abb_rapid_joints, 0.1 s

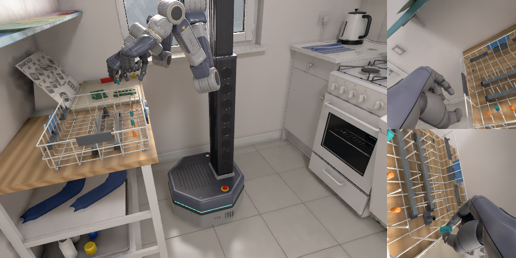R joints -33 25 -25 99 -22 -92 6, 426 74 992, 25 -35 -90, 80 60 -1, 1, tips 16 35 124, 16 57 126, 7 44 68, -10 41 60, -21 40 55. L joints 91 28 -36 128 45 -102 -7, 344 421 1097, 17 0 -98, -95 -26 -17, 17, tips 15 -24 124, 15 -69 125, 6 -43 75, -10 -41 66, -21 -40 59. Torso joints 672. Base. Camera 332 1215 1328, -19 -85 -50, -97 25 -6
T_ROB_R: MoveAbsJ [-33.2,25.5,-24.9,98.5,-22.2,-92.3,6.1], vmax, fine, tool0;
T_ROB_R: g_MoveTo 0.7;
T_ROB_R: Set_thumb [15.9,34.8,124.1];
T_ROB_R: Set_index [16.2,57.4,126.0];
T_ROB_R: Set_middle [6.6,43.7,68.5];
T_ROB_R: Set_ring [-9.7,40.9,60.4];
T_ROB_R: Set_little [-21.0,40.1,54.8];
T_ROB_L: MoveAbsJ [91.1,27.8,-35.6,128.0,45.3,-102.2,-7.4], vmax, fine, tool0;
T_ROB_L: g_MoveTo 17.0;
T_ROB_L: Set_thumb [15.0,-24.2,124.1];
T_ROB_L: Set_index [15.1,-69.1,125.0];
T_ROB_L: Set_middle [5.9,-43.3,74.5];
T_ROB_L: Set_ring [-10.0,-40.6,66.3];
T_ROB_L: Set_little [-20.9,-39.5,59.5];
Set_torso [672.5];
Set_base [0.0,0.0,0.0];

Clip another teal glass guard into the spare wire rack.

T_ROB_R: MoveAbsJ [-38.1,28.2,-26.7,94.5,-22.0,-91.2,10.2], vmax, fine, tool0;
T_ROB_R: g_MoveTo 0.0;
T_ROB_R: Set_thumb [16.9,39.8,122.6];
T_ROB_R: Set_index [16.7,52.1,124.1];
T_ROB_R: Set_middle [6.6,43.6,68.3];
T_ROB_R: Set_ring [-9.7,41.0,60.2];
T_ROB_R: Set_little [-20.8,40.1,54.8];
T_ROB_L: Set_thumb [14.8,-24.1,123.9];
T_ROB_L: Set_middle [5.9,-44.1,75.3];
Set_base [0.0,-0.1,0.0];
